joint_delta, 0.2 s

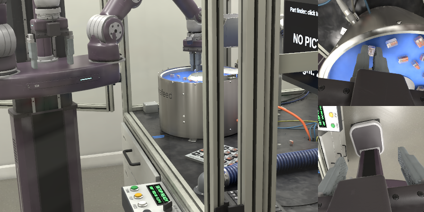R joints -19 -1 8 118 0 55 19, 336 -93 402, 0 0 -100, 0 -100 0, 94. L joints 108 44 17 71 0 48 14, -88 657 221, 0 0 -100, 85 52 0, 12. Torso joints 778. Base. Camera 1789 -535 673, -85 46 -27, 48 88 -4

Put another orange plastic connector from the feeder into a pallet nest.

R501500500500500500499500 L500481493506500520500497 B500500500
